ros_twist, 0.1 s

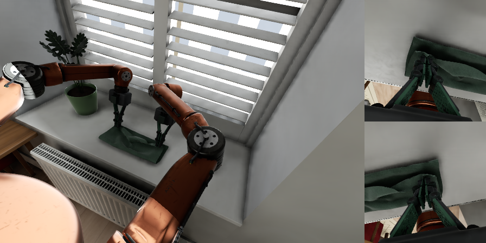R 763 -80 49, -32 2 -95, 0 -100 -2, 3. L 774 176 52, -31 -1 -95, 0 -100 1, 2. Camera 248 -325 693, 73 21 -65, 38 -92 13

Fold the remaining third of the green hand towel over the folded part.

right_twist: {linear: {x: 0.015, y: -0.011, z: -0.010}, angular: {x: 0.00, y: 0.00, z: 0.00}}
right_gripper: {position: 0.006}
left_twist: {linear: {x: 0.010, y: 0.004, z: -0.016}, angular: {x: 0.00, y: 0.00, z: 0.00}}
left_gripper: {position: 0.004}
